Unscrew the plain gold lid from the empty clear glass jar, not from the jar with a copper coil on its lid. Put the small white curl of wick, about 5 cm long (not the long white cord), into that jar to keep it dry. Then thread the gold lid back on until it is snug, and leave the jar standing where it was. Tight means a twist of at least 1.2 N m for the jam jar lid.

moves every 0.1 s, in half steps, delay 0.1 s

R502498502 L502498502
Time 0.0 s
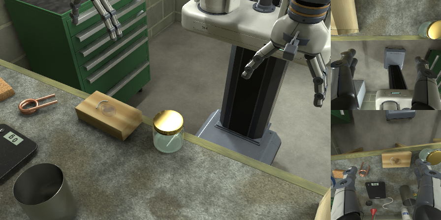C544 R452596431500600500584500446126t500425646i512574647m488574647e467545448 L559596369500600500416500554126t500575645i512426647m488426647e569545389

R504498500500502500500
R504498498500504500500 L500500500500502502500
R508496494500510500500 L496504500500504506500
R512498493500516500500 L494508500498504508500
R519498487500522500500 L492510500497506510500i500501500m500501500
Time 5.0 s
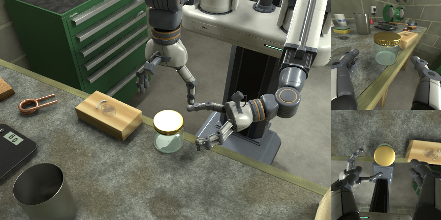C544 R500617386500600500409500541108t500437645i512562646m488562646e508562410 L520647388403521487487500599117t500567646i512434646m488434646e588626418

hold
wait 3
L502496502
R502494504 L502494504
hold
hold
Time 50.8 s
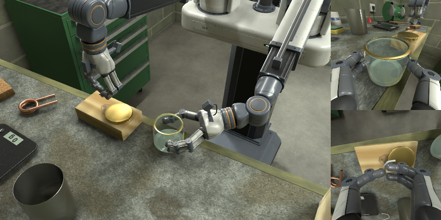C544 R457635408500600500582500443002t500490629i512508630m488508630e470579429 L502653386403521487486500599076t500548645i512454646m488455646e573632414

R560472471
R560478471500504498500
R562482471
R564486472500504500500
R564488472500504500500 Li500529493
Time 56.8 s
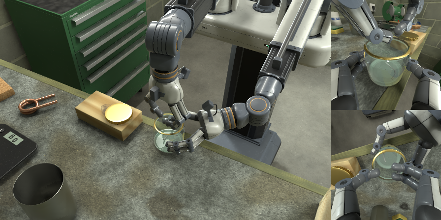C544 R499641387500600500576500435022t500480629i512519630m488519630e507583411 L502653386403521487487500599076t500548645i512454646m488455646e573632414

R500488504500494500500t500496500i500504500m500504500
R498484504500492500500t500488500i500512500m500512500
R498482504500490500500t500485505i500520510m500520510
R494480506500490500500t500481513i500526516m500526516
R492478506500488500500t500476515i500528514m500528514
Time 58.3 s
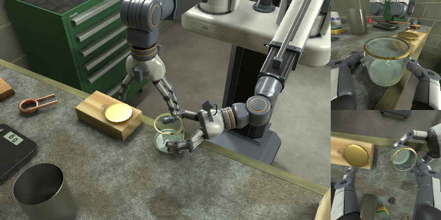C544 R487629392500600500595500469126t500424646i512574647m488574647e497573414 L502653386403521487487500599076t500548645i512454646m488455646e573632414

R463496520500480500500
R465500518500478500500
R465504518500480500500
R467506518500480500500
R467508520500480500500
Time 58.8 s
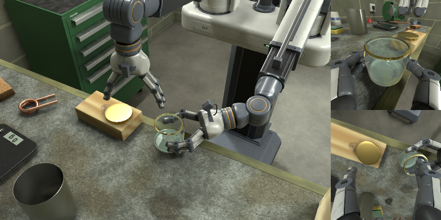C544 R478630396500600500599500487126t500424646i512574647m488574647e489573418 L502653386403521487487500599076t500548645i512454646m488455646e573632414

R467508520500478502500
R471510518500478502500
R471512516500480500500
R475516513500482500500
R479516511500482500500
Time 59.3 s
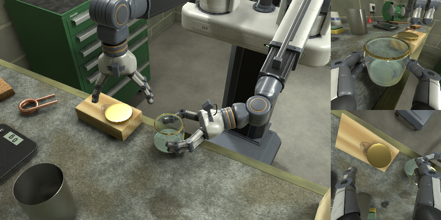C544 R469633400500600500600500505126t500424646i512574647m488574647e482575422 L502653386403521487487500599076t500548645i512454646m488455646e573632414

R485514509500484500500
R487512509500486500500
R492512508500488502500
R494510506500490502500
R496508506500492500500
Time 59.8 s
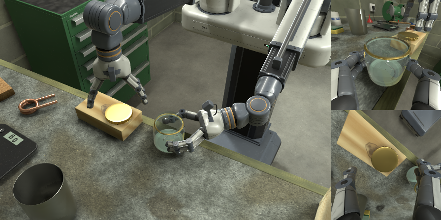C544 R466637402500600500598500518126t500425646i512574647m488574647e479579423 L502653386403521487487500599076t500548645i512454646m488455646e573632414

R498506506500494500500
R500504504500496500500
R500500504500496500500
R500498502
hold
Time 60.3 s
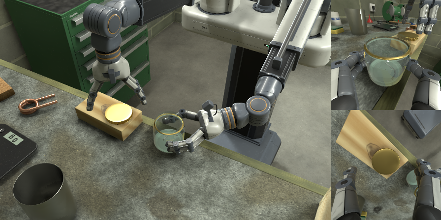C544 R465639403500600500597500523126t500424646i512574647m488574647e478581424 L502653386403521487487500599076t500548645i512454646m488455646e573632414

hold
hold
hold
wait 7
Rt500509500i500491500m500491500
R502500502t500512500i500488500m500488500
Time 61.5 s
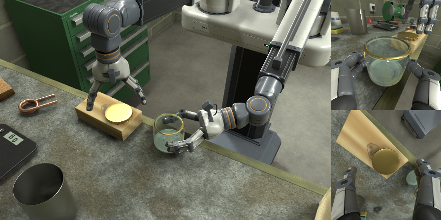C544 R465639403500600500597500523126t500425646i512574647m488574647e478581424 L502653386403521487487500599076t500548645i512454646m488455646e573632414

R502502502m500489499
R502504502t500509499i500490499m500490499
R500504502t500507500i500490500m500490500
R500506500t500506500i500496500m500495500
R500508500t500506500i500496500m500495500
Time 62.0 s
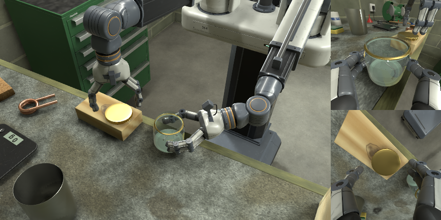C544 R465640403500600500597500523099t500441646i512556647m488556647e478582424 L502653386403521487487500599076t500548645i512454646m488455646e573632414

R500510502t500497500m500498500
R500510502t500499500i500497500m500498500
R500508502t500502500
R502508502t500502500i500499500
R502510502t500505500i500497500m500496500
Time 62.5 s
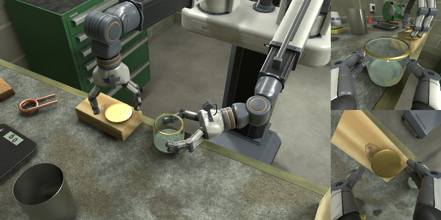C544 R465643402500600500597500523093t500443646i512553647m488553647e478584424 L502653386403521487487500599076t500548645i512454646m488455646e573632414

R502510502t500502500i500499500m500499500
R502508502t500503500i500499500m500498500
R502506502t500501500m500501500
R502504502
hold
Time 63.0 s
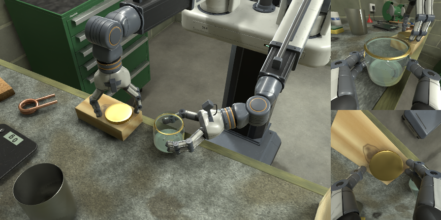C544 R465646403500600500597500523089t500446646i512552647m488552647e478587424 L502653386403521487487500599076t500548645i512454646m488455646e573632414

R502500502
hold
R502500502
hold
R502500502
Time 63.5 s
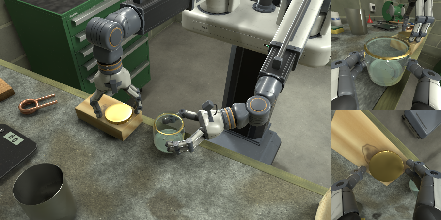C544 R465647403500600500597500523089t500446646i512552647m488552647e478588424 L502653386403521487487500599076t500548645i512454646m488455646e573632414

hold
R500500502
R500500502
hold
R502498502
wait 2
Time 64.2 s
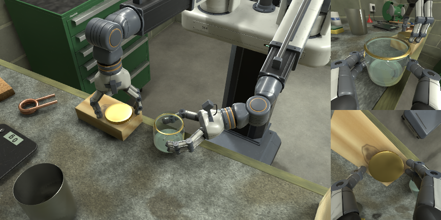C544 R465647403500600500597500523089t500446646i512552647m488552647e478588424 L502653386403521487487500599076t500548645i512454646m488455646e573632414

Ri500501500
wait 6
Ri500500499m500499500
R502500502t500505500i500495500m500495500
hold
Ri500494500m500495500
Ri500494500m500495500
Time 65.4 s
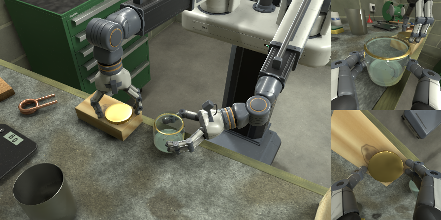C544 R465647403500600500597500523084t500449646i512550646m488550646e478588424 L502652386403521487487500599076t500548645i512454646m488455646e573632414

Rm500495500
R500498502t500498499i500494500m500494500
Rm500494500
R500500502i500494500m500495500
Rt500499500i500495500m500495500
Ri500495500m500495500
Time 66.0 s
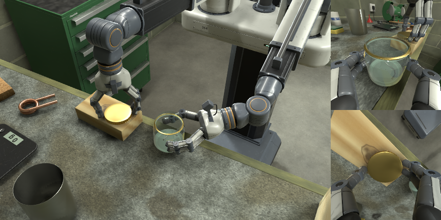C544 R465647403500600500597500523078t500448645i512543646m488544646e478588424 L502653386403521487487500599076t500548645i512454646m488455646e573632414

Ri500495500m500495500
Ri500495500m500495500
Ri500495500m500495500
Rm500500501
Rt500507500i500498500m500498500
Rt500512500i500496500m500495500
R500498502t500515500i500493500m500492500
Rm500491499
R500500502i500490499m500490499
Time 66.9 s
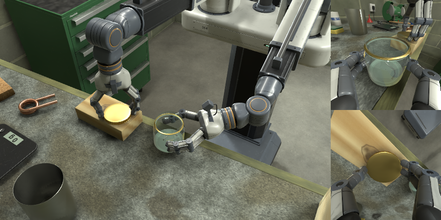C544 R465647403501600500597499523073t500450645i512540646m488541646e478588424 L502653386403521487487500599076t500548645i512454646m488455646e573632414

Rm500489499
hold
hold
R500496502
hold
R502492502
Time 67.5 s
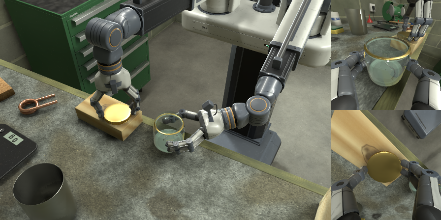C544 R465647403500600500597500523073t500451645i512540646m488541646e478588424 L502653386403521487487500599076t500548645i512454646m488455646e573632414

R502488502
R502484502
R500484502
R502482502
R502482502 Li500530495
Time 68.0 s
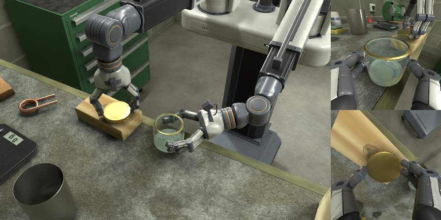C544 R465645403500600500597500523073t500451645i512540646m488541646e478586424 L502653386403521487487500599076t500548645i512454646m488455646e573632414

hold
hold
hold
hold
R502494502
R504492500500498500500
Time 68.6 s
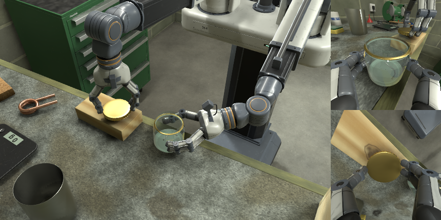C544 R465643403500600500597500523073t500451645i512539646m488541646e478584424 L502653386403521487486500599076t500548645i512454646m488455646e573632414

R506488498500496500500
R508486496500492500500
R510480497500490500500
R514476495500488500500
R522472493500486500500
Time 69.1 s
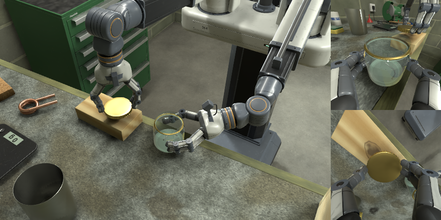C544 R467640402500600500596500528073t500451645i512539646m488541646e479582423 L502653386403521487486500599076t500548645i512454646m488455646e573632414

R529472490500484500500
R533472488500482500500
R537474484500480500500
R541476482498478500500
R543478482498478500500
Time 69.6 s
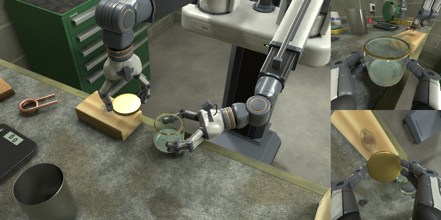C544 R474634398500600500590500543072t500451645i512539646m488541646e485577421 L502653386403521487486500599076t500548645i512454646m488455646e573632414

R545482483500478500500
R547486483500478500500
R547490483500478500500
R547492483500478500500
R547494481500480500500
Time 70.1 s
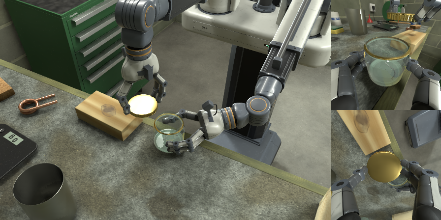C544 R486631393500600500580500560072t500451645i512539646m488540646e495574417 L502653386403521487486500599076t500548645i512454646m488455646e573632414

R547498481500480500500
R543502484500478500500
R539506486500478500500
R533508488498480500500
R529510490498482500500
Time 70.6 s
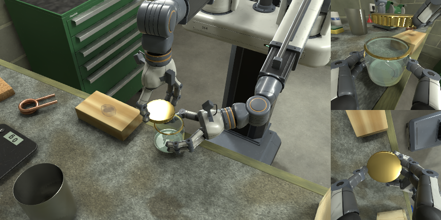C544 R497632389500600500567500574072t500451645i512539646m488540646e504575412 L502653386403521487486500599076t500548645i512454646m488455646e573632414

R520510493500484498500
R516508495500486498500
R512506497500490500500
R508506498500492500500
R504504498500494500500
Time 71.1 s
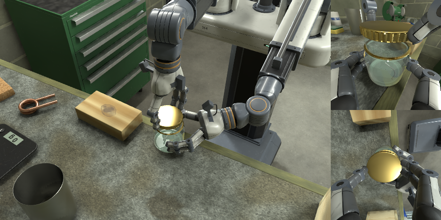C544 R501634387500600500558500582072t500451645i512539646m488540646e508577411 L502653386403521487486500599076t500548645i512454646m488455646e573632414

R502500500
R502498502
hold
hold
hold
R502498504
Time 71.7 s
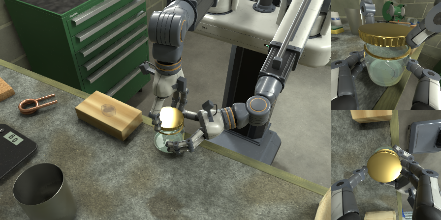C544 R501635386500600500556500583072t500451645i512539646m488540646e509578410 L502653386403521487486500599076t500548645i512454646m488455646e573632414

R502498506
R502498506
R502498504
hold
R502500502
hold
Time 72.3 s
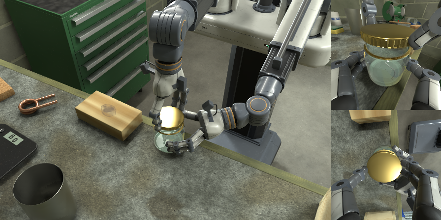C544 R501636387500600500556500583072t500451645i512539646m488540646e509578411 L502653386403521487486500599076t500548645i512454646m488455646e573632414

R502500502
R502500502
R500502502
hold
R500500502
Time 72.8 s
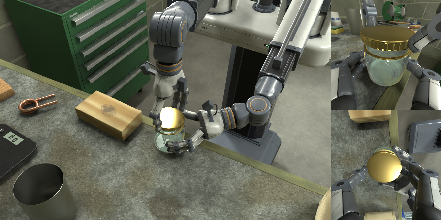C544 R502636387500600500556500583072t500451645i512539646m488540646e509579411 L502653386403521487486500599076t500548645i512454646m488455646e573632414

R500500502
hold
R502500502
R502500502
R502502504
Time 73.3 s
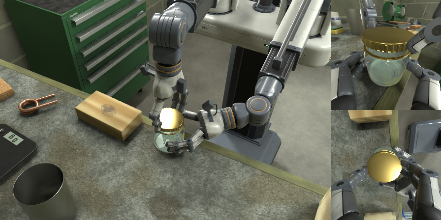C544 R501637387500600500556500583072t500451645i512539646m488540646e509579411 L502653386403521487486500599076t500548645i512454646m488455646e573632414

hold
R500500502
R500500502
hold
R500500502
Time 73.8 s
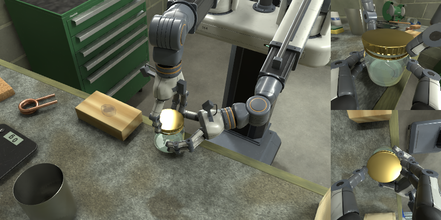C544 R501638387500600500556500583072t500450645i512539646m488540646e509580411 L502653386403521487486500599076t500548645i512454646m488455646e573632414

hold
hold
R502498502500510500500
R502498502500522500500
R502498502500536502500
R504498502500546502500
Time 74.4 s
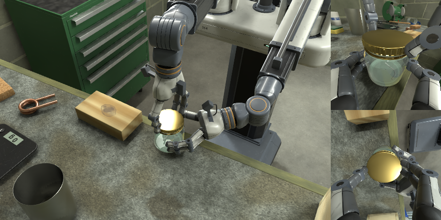C544 R501638387500600500562500579072t500450645i512539646m488540646e509580411 L502653386403521487487500599076t500548645i512454646m488455646e573632414

R504498502500558500500
R502498502500564500500
R502498500500568500500
R502498500500568500500
R502498500498568500500
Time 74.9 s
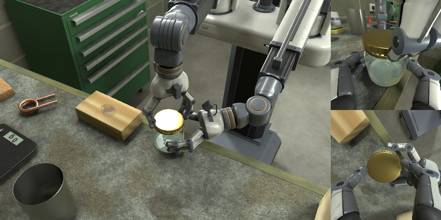C544 R502638387500600500592500539072t500451645i512539646m488540646e509580411 L502653386403521487487500599076t500548645i512454646m488455646e573632414

R502498500498568500500
R502498500500568500500
R500498500500568500500
R500498500500568500500
R500498500500568500500
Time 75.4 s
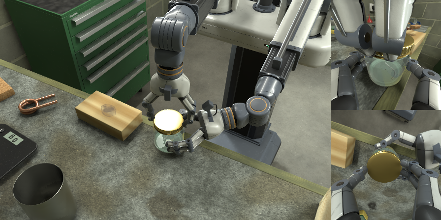C544 R502638386500600500598500481072t500451645i512539646m488540646e509581410 L502653386403521487487500599076t500548645i512454646m488455646e573632414

R500498500500568500500
R500498502500568500500
R500498502500570500500
R500498502500494500500 L500498502500500500500
L502498502
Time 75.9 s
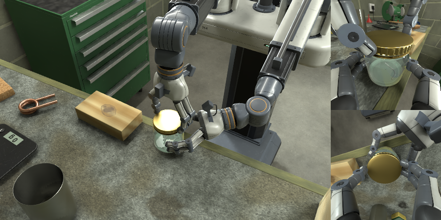C544 R503638386500600500571500429072t500451645i512538646m488541646e510580410 L502652386403521488487500599076t500547645i512454646m488455646e573632414

Ri500494500
R500498500
hold
Rt500510500i500493499m500490499
Rt500504500i500497500m500496500
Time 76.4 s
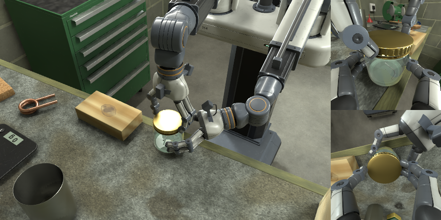C544 R502638386500600500579500439072t500451645i512538647m488541647e509581410 L502653386403521487486500599076t500548645i512454646m488455646e573632414

Rt500499500i500501500m500501500
Rt500498500i500502500m500502500
Rt500497500i500503500m500503500
Rt500496500i500504500m500504500
Rt500494500i500513500m500509500
Rt500498500i500511500
